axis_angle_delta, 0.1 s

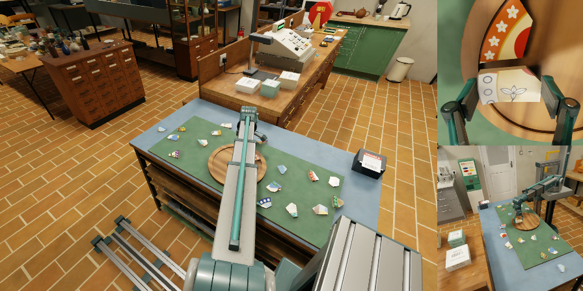R 345 -605 857, -1 0 -100, -14 99 0, 74. Base. Camera 4 102 1601, 43 -60 -68, -81 -59 0

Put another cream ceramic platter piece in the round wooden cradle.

position: -0.2 -0.2 0.0; rotation: -0.40 0.50 -0.77 0.4; gripper: 6.8
base: 0.0 0.0 0.0
